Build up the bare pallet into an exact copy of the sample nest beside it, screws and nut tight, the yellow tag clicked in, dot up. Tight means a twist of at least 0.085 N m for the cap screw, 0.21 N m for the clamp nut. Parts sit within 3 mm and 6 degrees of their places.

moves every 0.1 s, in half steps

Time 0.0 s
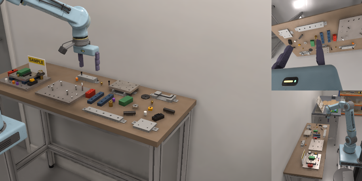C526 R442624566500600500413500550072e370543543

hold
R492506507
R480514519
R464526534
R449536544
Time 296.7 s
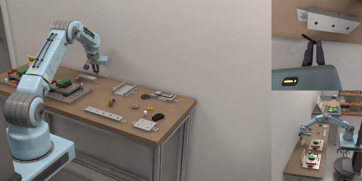C526 R440674674503597525401500512009e421592588

R515498462500514500500
R525496438500522500500
R533498425500526500500
R538498416500530500500
R536498417500530500500
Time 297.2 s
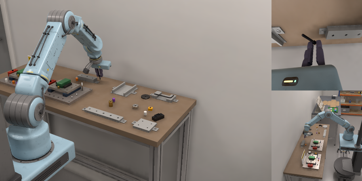C526 R448674655509597524406500535009e421580580

R526498419498530501500
R515500423498532501500
R500504429500532500500
R490506431499532498500
R485504429497534499500
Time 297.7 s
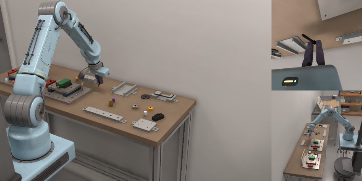C526 R450675635516597520421500562009e416569572

R482502428498534501500
R483504429500532500500
R483504431500532500500
R484508438500532500500
R487512445498528501500
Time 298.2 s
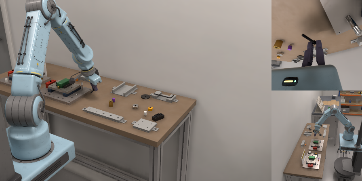C526 R445676616521597515444500583009e406563567

R487518458498516501500
R489522472
R491524482500502500500
R493524488
R496520495
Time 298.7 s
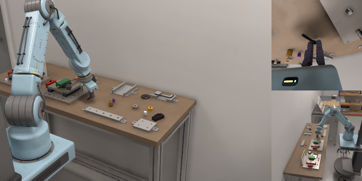C526 R443682610522597513448500585009e404564568

R497516499
R498512501
R500508500
hold
R500500500
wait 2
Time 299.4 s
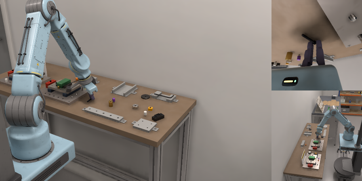C526 R443684610522597513448500585009e405565570

hold
hold
hold
R500502500
hold
R501504502
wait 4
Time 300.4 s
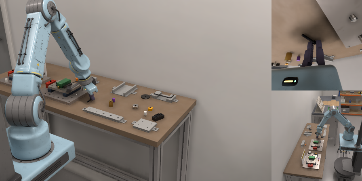C526 R443685610522597513448500585009e405566570

R500500500500500500514
hold
hold
R500500500500500500491
R500502500500500500490
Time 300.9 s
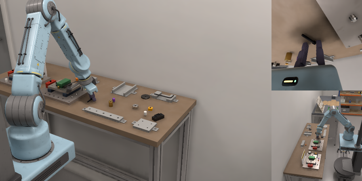C526 R443685610522597513448500585023e405566570

hold
R499500503500500500494
hold
R499498503
R500496500
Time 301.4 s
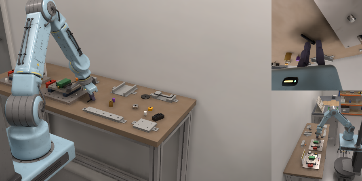C526 R443685611522597513448500585017e405566571

R500490500
R498484501
R498484501
hold
hold
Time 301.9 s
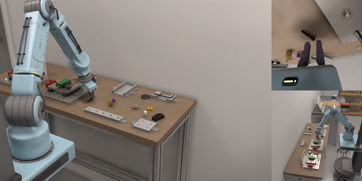C526 R442682611522597513448500585017e404564569

hold
R500498500495496504500
R500494500493492509500
R500488500489490515500
R498484501487486520500
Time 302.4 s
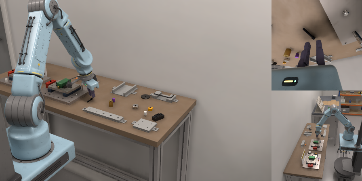C526 R442681611515598509444501583017e408563567

R499482503485484523500
R501484502484484524500
R498490501481486523500
R497496499480488521500
R497498497480490519500e518522519
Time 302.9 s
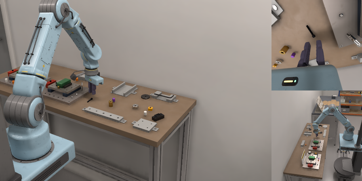C526 R442677611494600493433501574017e419565567

R497500497478490520500
R497502499478488520500
R499502498480488519500
R499500498480490519500
R499500496478490520500
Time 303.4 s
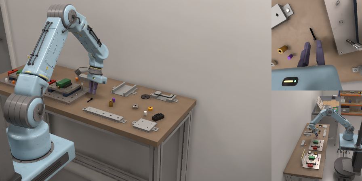C526 R441677610478594472425503566017e425573573

R499500496478488520500
R499498498478488520500
R499498498478490520500
R499500496478490520500
R499502496480488519500
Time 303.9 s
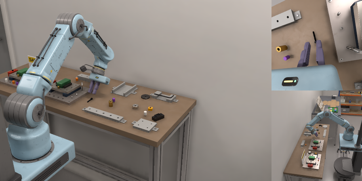C526 R441677609466579449418501557017e431583579

R499504496481490516500
R498510494480492514500
R498514494481492512500
R499514496487494510500
R497510497491496506500
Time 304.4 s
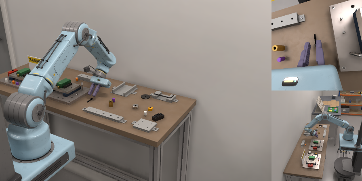C526 R441679608462565435414500551017e434593584

hold
R499502498498498501500
hold
hold
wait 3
R501502502
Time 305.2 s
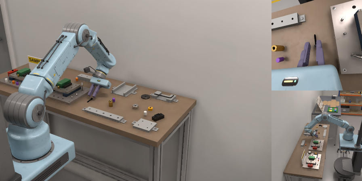C526 R440680608462564433413500550017e434595585

R501504502
R501506502
R501508502
R501510502
R500510500
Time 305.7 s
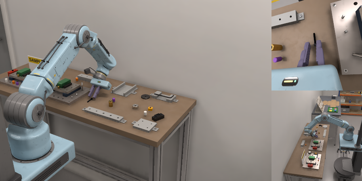C526 R441682608462564433413500550017e435596586

R500510500
R500510500
R500508500
R500504500
hold
hold
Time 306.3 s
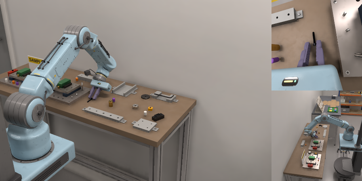C526 R441684608462564433413500550017e435598586

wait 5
R501500497500500500496
R500500496
hold
hold
R500500500500500500497
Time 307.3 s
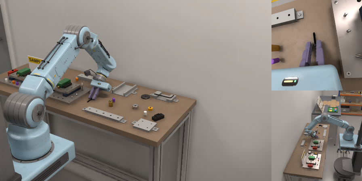C526 R441684608462564433413500550013e435597586

hold
R500500500500500500496
hold
hold
hold
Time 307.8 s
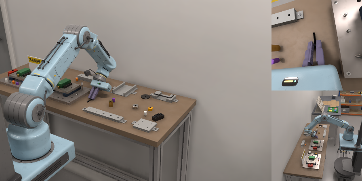C526 R441684608462564433413500550008e435597586

R500500500500500500497
R500500500500500500497
R500500500500500500497
R500500500500500500497
R500500500500500500497
R500500500500500500497
R500500500500500500497
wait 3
R500498500
R502494499
R502492499
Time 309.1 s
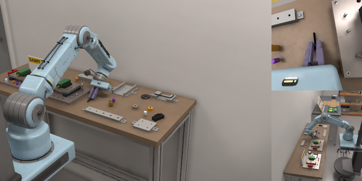C526 R441683608462564433413500550008e435597586

R502490499
R500486500
R499482498
R499482498
R500484500
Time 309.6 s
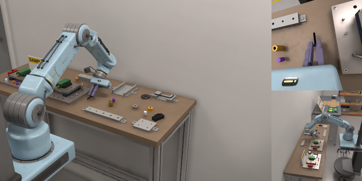C526 R441680607462564433413500550008e435594585

R501488502
hold
R500498500
hold
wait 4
R500482500506500498500
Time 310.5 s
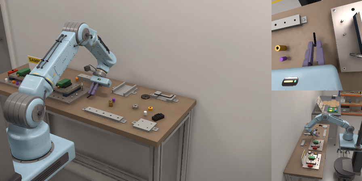C526 R441678608462564433413500550008e435593584

R498464501512500493500
R494452500521500487500
R491450504526500485500
R487456505530500484500
R483468507529500482500
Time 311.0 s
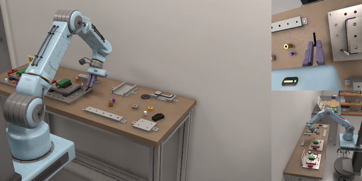C526 R440667608469578446413500550008e428577575

R480476510528500483500
R479476513528500483500
R479478513530500484500
R479484513530500484500
R479492513528500483500
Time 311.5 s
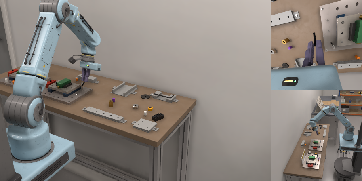C526 R434661611482594470413500549008e419563564

R477498513528500483500
R477500511530500484500
R478498511530500484500
R478498511528500483500
R477500511528500483500
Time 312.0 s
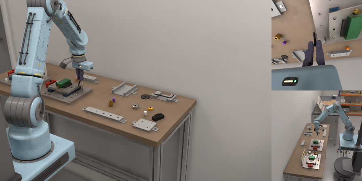C526 R427660615500600499413500549008e410555556

R477500511529500482500
R479500513530500484500
R477502513530500484500
R477502513529500482500
R475502514529500482500
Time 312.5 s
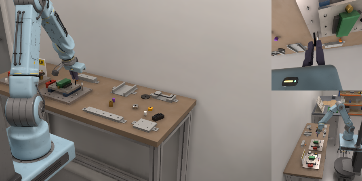C526 R421661618515595526413500550008e399552551

R475502514528500483500
R477506513526502485500
R479508513525502486500
R483510511521502487500
R487514510515504490500
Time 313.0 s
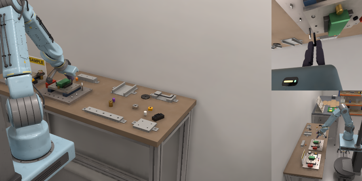C526 R415662621528584547414500551008e378555553

R491516506509502494500
R495516504
R500516500
R500512500
R500506500
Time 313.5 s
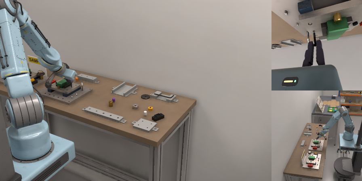C526 R414666622530581550414500551008e373559557

hold
hold
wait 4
R497500499
R497502499
R499504498
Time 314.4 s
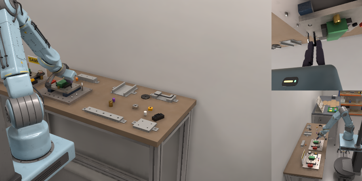C526 R414667622530581550414500551008e372559557

R500504500
R500506500
R498506501
R500506500
R498508501
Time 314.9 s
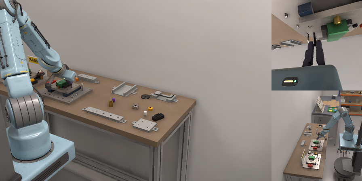C526 R414668622530581550414500551008e372560557

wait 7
R500506500
hold
R500504500
R500502500
R500500500
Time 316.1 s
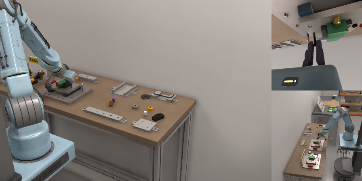C526 R414668622530581550414500551008e372560557

R503498501
R503496501
hold
hold
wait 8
R500502500
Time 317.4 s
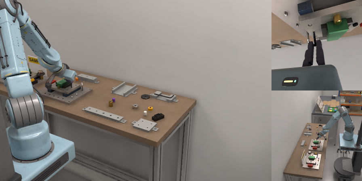C526 R414667622530581550414500551008e373559557

R501504502
R501504502
R500504500
hold
R502504499
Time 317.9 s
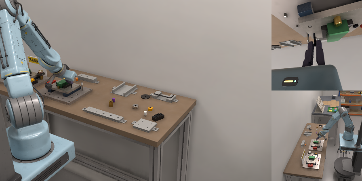C526 R414668622530581550414500551008e372560558

hold
hold
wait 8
R500502500
hold
R498504501
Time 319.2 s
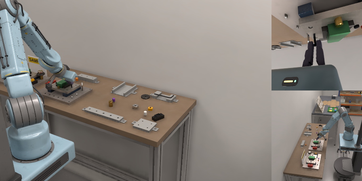C526 R414669622530581550414500551008e373560558

R498506501
R498508501
R500508500
R500508500
R500508500
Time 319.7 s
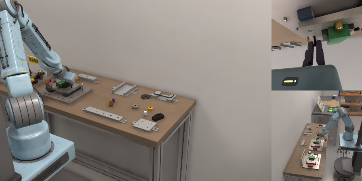C526 R414670623530581550414500551008e372561560

R499508498
R499508498
R500506500
R501506502
R500504500
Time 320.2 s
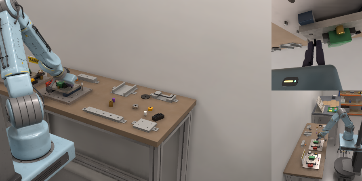C526 R414672622530581550414500551008e372563561

R500502500
hold
hold
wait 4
R500502500500500500504
R498504501
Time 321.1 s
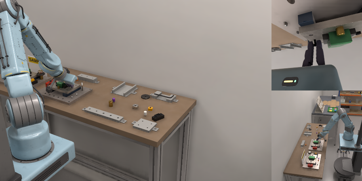C526 R414673622530581550414500551011e372563562

R498502501
R498498501
R498498501
hold
R500494500
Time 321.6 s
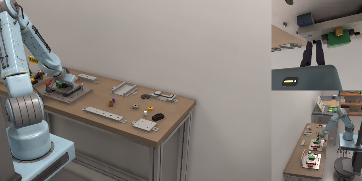C526 R414673623530581550414500551012e371563562

R500488500
R500482500
R500480500
R500486500
hold
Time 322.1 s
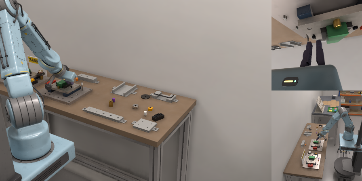C526 R414669623530581550414500551012e372560558

hold
hold
R500498500491492504500
R500496500481484507500
R503492501480480510500
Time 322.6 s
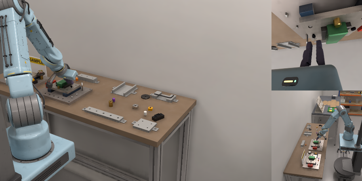C526 R414668623524586545410501545012e379558558

R500492500480480510500
R500492500480480508500
R500492500478478509500
R499494498475470508500e578498497
R501494497472460507500
